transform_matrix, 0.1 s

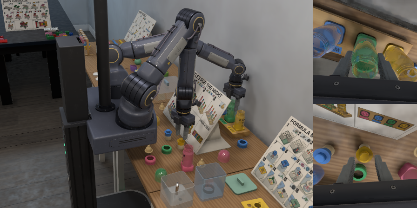R 303 -116 78, 0 0 -100, 35 -94 0, 37. L 643 -1 112, 0 0 -100, 24 -97 0, 47. Base. Camera -307 -1322 954, 33 82 -47, 93 -35 3
right matrix: 0.937 0.349 0.000 0.303 0.349 -0.937 0.000 -0.116 0.000 0.000 -1.000 0.078; gripper: 0.037
left matrix: 0.970 0.245 -0.001 0.643 0.245 -0.970 0.001 -0.001 -0.001 -0.002 -1.000 0.112; gripper: 0.047
base: 0.000 0.000 0.000

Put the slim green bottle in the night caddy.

right matrix: 0.937 0.349 0.001 0.305 0.349 -0.937 0.000 -0.116 0.001 0.000 -1.000 0.064
left matrix: 0.970 0.245 0.000 0.643 0.245 -0.970 0.001 -0.001 0.001 -0.001 -1.000 0.099; gripper: 0.039
